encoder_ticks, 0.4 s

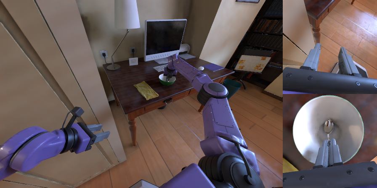R joints 103 51 78 46 60 90 2, 660 -563 66, 30 -20 -93, -56 -83 0, 5. L joints 91 57 105 139 68 67 4, 385 19 118, 31 -64 -71, -90 -44 0, 44. Torso joints 539. Camera 126 -38 504, 68 -34 -65, -45 -89 0
3217,2634,2937,2568,2735,3071,2075,5,3082,2700,3238,3631,2817,2810,2094,44,539

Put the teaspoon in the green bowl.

3215,2633,2937,2567,2736,3070,2076,20,3082,2700,3238,3631,2817,2810,2094,44,539
